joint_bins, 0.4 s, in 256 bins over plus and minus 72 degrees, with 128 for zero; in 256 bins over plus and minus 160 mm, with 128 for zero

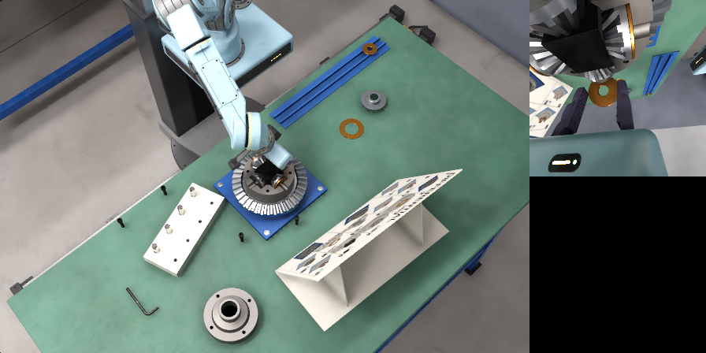R joints 53 39 37 91 -19 78 -134, 537 -182 129, 0 45 -90, -100 0 0, 45. Torso joints 485. Base. Camera 1175 -712 1453, -39 30 -87, 66 75 -4

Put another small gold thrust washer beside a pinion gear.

128 128 128 128 128 128 128 137 128 128 128 128
